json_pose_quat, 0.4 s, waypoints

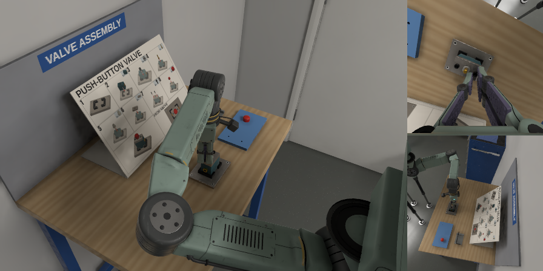R 634 -195 943, 0 0 -100, -37 93 0, 9. Base. Camera 340 411 1628, 33 -67 -67, -88 -47 3
{"arm": {"position": [0.634, -0.195, 0.943], "rotation": [0.000, -0.188, 0.982, 0.002], "gripper": 0.009}, "base": [0.000, 0.000, 0.000]}

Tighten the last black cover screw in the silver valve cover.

{"arm": {"position": [0.632, -0.192, 0.944], "rotation": [-0.001, -0.442, 0.897, 0.002], "gripper": 0.024}}
